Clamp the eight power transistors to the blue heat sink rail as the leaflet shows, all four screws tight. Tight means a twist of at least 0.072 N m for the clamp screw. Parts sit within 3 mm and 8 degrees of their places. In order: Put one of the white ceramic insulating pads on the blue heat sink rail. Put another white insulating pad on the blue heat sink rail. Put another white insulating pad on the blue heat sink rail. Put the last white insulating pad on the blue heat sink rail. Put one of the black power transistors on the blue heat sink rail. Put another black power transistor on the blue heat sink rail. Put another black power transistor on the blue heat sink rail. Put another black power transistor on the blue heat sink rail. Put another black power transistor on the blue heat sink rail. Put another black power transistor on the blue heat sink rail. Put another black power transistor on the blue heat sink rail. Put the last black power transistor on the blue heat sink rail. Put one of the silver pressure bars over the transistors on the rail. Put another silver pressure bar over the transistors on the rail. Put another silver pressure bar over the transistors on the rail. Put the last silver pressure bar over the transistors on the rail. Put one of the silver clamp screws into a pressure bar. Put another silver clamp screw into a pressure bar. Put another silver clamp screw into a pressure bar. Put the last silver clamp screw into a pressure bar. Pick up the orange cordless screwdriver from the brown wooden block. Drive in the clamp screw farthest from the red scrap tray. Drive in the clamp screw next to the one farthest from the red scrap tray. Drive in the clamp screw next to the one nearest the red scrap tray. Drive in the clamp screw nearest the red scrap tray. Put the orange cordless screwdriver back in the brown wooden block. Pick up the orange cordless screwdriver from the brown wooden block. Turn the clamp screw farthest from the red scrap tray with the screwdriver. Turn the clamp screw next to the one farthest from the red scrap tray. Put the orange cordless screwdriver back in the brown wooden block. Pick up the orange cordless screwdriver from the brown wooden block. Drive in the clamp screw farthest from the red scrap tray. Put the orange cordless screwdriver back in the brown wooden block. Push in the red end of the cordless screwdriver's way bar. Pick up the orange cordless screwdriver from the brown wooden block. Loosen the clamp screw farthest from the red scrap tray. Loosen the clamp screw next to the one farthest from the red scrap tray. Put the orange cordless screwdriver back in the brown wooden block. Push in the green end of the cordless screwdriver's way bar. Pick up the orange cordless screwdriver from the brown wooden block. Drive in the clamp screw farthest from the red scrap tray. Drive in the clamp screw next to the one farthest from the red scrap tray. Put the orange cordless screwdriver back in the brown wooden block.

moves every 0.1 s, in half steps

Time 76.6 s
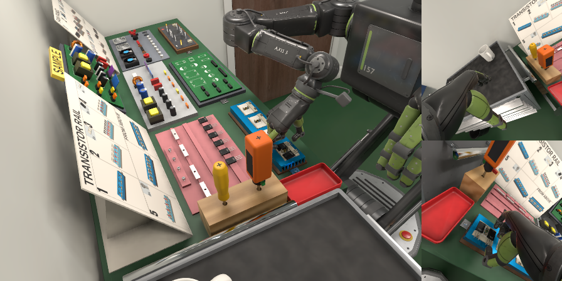C542 R533648403500600500410500457030t516516607i516578608m506544574r490542564l479539558e509595475 L559577325500600500587500549096t515512623i521394624m504394625r487393622l472396602e625585315

R491476502r500499501l500500502
R477470499r500499501
R455474497r500499501
R431482492500502500500
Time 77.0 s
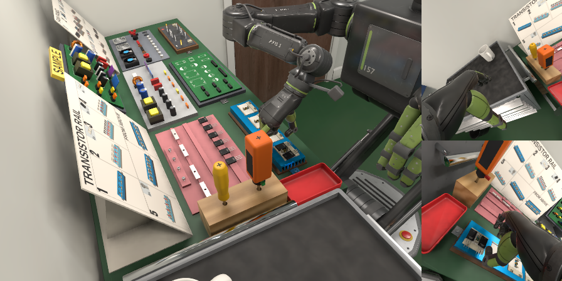C542 R526643402500600500409500458030t516516607i516578608m506544574r490540565l478539560e509593478 L559577325500600500587500549096t515512623i521394624m504394625r487393622l472396602e625585315

R416492489e497498530
R412500488500502500500r500500501e498498527
R416510489
R419518490
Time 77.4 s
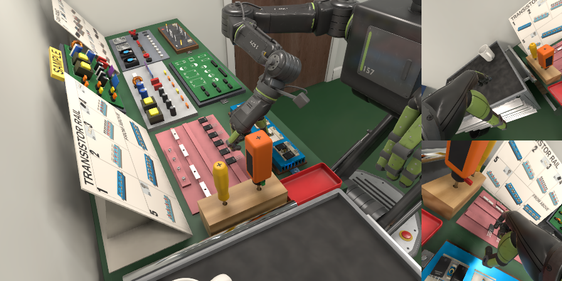C542 R507644399501600501409501459030t516516607i516578608m506544574r490540566l478539560e509593483 L559577325500600500587500549096t515512623i521394624m504394625r487393622l472396602e625585315

R436524491499502502500
R460530494
R480524498
R494510500
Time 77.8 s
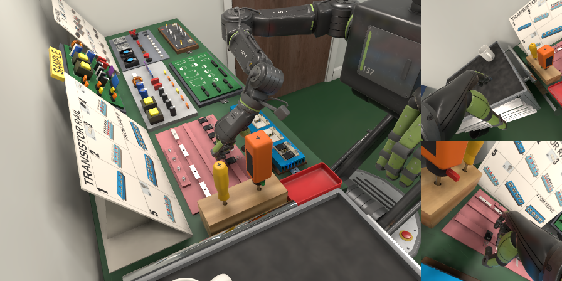C542 R499650397500600501409501459030t516516607i516578608m506544574r490540566l478539560e508597484 L559577325500600500587500549096t515512623i521394624m504394625r487393622l472396602e625585315

hold
hold
hold
R501512502
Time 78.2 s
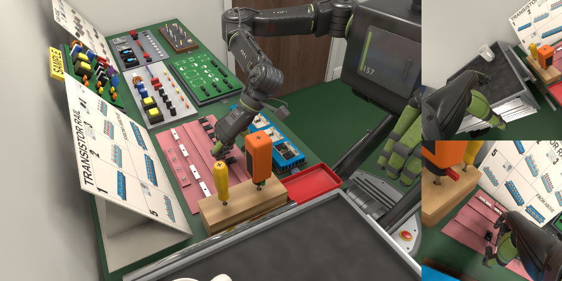C542 R499650397500600500409500459030t516516607i516578608m506544574r490540566l478539560e508597484 L559577325500600500587500549096t515512623i521394624m504394625r487393622l472396602e625585315

R499522504498498499500
R499524504
R499518504
R499512502
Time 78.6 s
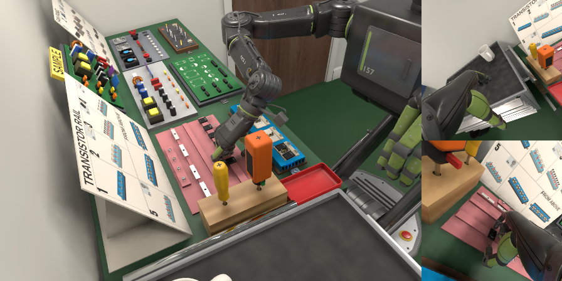C542 R498655398500600500409500459030t516516607i516578608m506544574r490540566l478539560e508600484 L559577325500600500587500549096t515512623i521394624m504394625r487393622l472396602e625585315

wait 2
R501496502
hold
R501496502
R503496503
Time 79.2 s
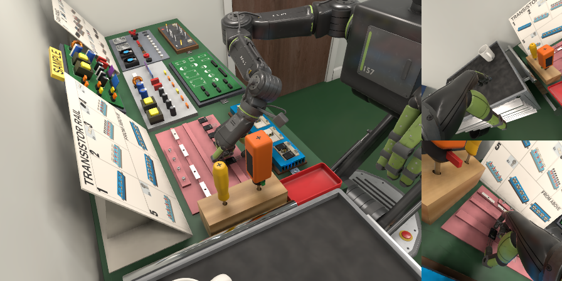C542 R498655398500600500409500459030t516516607i516578608m506544574r490540566l478539560e508601484 L559577325500600500587500549096t515512623i521394624m504394625r487393622l472396602e625585315

hold
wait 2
Rt501505500i501495500
hold
Ri501495500
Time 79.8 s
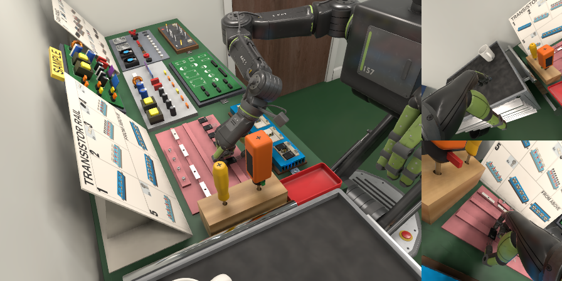C542 R499655398500600500409500459025t516519607i517574608m506544574r490540566l478539560e508600485 L559577325500600500587500549096t515512623i521394624m504394625r487393622l472396602e625585315

Rt500500499i500499499
Rt500503499i500497499m500500498r500500498l501501498
Rm500500497r500500497
Rt500504499i501496499m500500497r500500497l501500497
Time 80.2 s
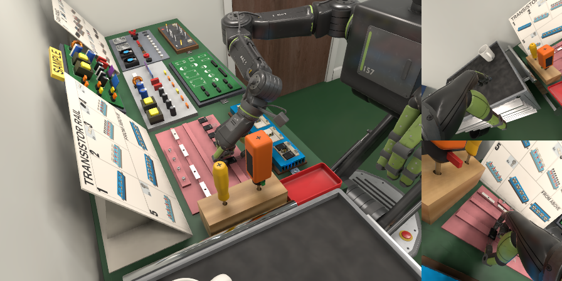C542 R499655398500600500409500459025t517519607i516574607m506544572r490540564l479540558e508600485 L559577325500600500587500549096t515512623i521394624m504394625r487393622l472396602e625585315

Rt500504499m500500497r500500497l500500497
Rm500500497r500500497
Ri500496499m500500497r500500497l500500498
Rm500500497r500500497l500501498
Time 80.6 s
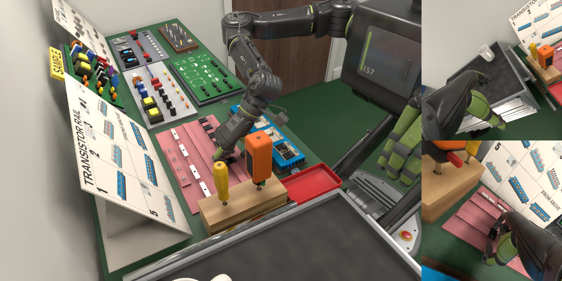C542 R499655398500600500409500459025t516519607i517573607m506544568r490540561l479540555e508600485 L559577325500600500587500549096t515512623i521394624m504394625r487393622l472396602e625585315

R499492502e499490498
R501480502m500500497r500501498l500501498
R507466504
R514458508
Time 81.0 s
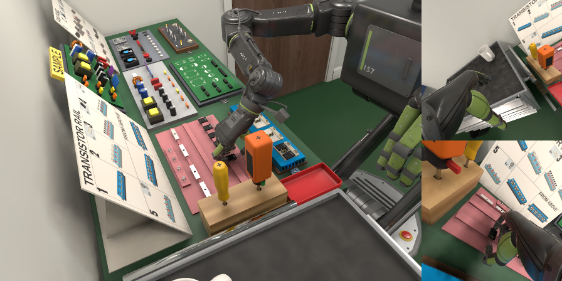C542 R499652398500600500409500459025t516519607i516573607m506544565r490541558l478541553e508598485 L559577325500600500587500549096t515512623i521394624m504394625r487393622l472396602e625585315

R531454516m500501499r499501499
R553460524
R570468532500498500500e502480509
R578480538500496500500e500484513
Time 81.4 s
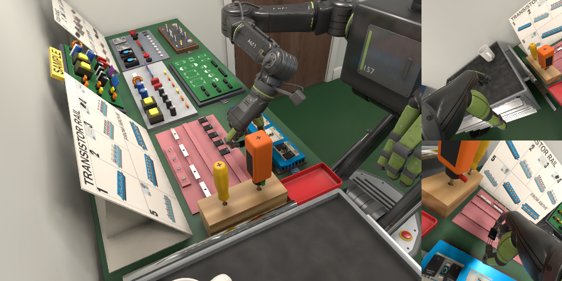C542 R510643403500600499409500458025t517519607i516573607m506545564r490542557l478541552e509594487 L559577325500600500587500549096t515512623i521394624m504394625r487393622l472396602e625585315

R580492541e502488507
R578508538
R567518533502498499500
R547520525
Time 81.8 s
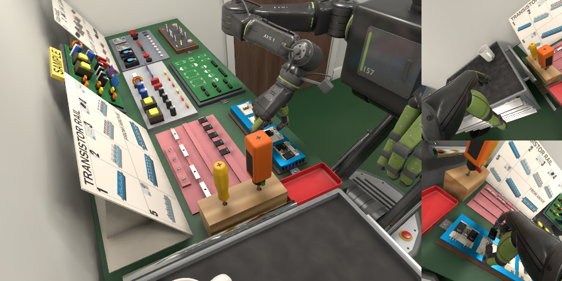C542 R526644410499600499410499457025t517519607i516573607m506545564r490542557l478541552e509593487 L559577325500600500587500549096t515512623i521394624m504394625r487393622l472396602e625585315

R526520516
R512510508
hold
hold
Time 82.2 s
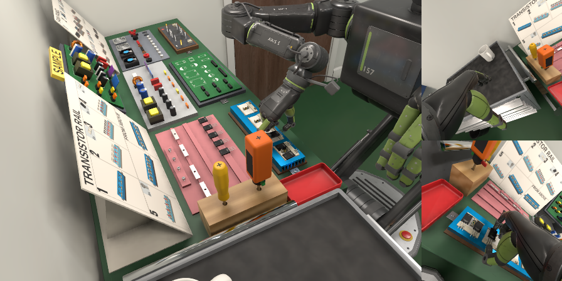C542 R529647412500600500410500456025t517519607i516573607m506545564r490542557l478541552e509595487 L559577325500600500587500549096t515512623i521394624m504394625r487393622l472396602e625585315

hold
R500500500500498500500
R500504500
R500506500500498500500
R501508502
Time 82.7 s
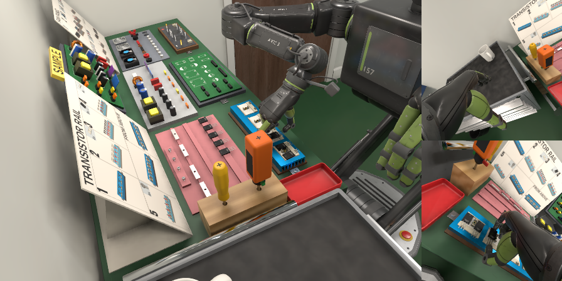C542 R529648412500600500411500455025t517519607i516573607m506545564r490542557l478541552e508595487 L559577325500600500587500549096t515512623i521394624m504394625r487393622l472396602e625585315

R501508502
R501506502
hold
R501500502
